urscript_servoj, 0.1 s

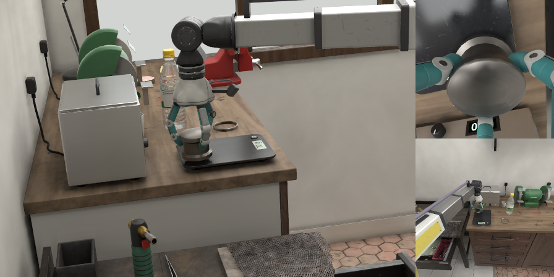R joints -28 154 151 1 -89 -62, 712 350 67, 0 1 -100, 0 100 1, 53, tips 0 -32 145, 29 17 146, -31 19 146. Torso joints 733. Camera -224 1534 598, 57 -75 -33, -81 -59 -7
servoj([-0.4820, 0.154, 0.151, 0.0118, -1.5620, -1.0874])
rq_move(161)
set_thumb([0.000, -0.032, 0.145])
set_index([0.029, 0.017, 0.146])
set_middle([-0.031, 0.019, 0.146])
set_torso([0.733])

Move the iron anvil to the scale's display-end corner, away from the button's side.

servoj([-0.4823, 0.154, 0.151, 0.0108, -1.5610, -1.0870])
rq_move(187)
set_thumb([0.000, -0.005, 0.132])
set_index([-0.008, -0.003, 0.123])
set_middle([0.007, -0.004, 0.122])
set_torso([0.741])
